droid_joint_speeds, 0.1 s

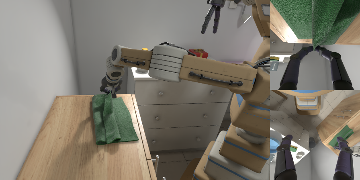R joints 154 -13 -129 51 67 102 -151, 297 30 1176, 0 10 -99, 6 99 10, 126, tips 0 -74 146, 0 74 147. L joints 107 40 -118 66 -37 20 2, 627 314 862, 49 -36 -80, 60 80 0, 1, tips 0 8 145, 0 -10 146. Torso joints 385. Camera 76 870 1304, 51 -71 -48, -80 -60 5

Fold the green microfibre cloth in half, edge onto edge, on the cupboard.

[0.00, 0.00, 0.00, 0.00, 0.00, 0.00, 0.00, 0.00, 0.000, 0.000, 0.000, 0.000, 0.000, 0.000, -0.17, -0.05, 0.06, 0.10, 0.10, -0.20, 0.07, 1.00, 0.000, 0.000, 0.000, 0.000, 0.000, 0.000, 0.000]
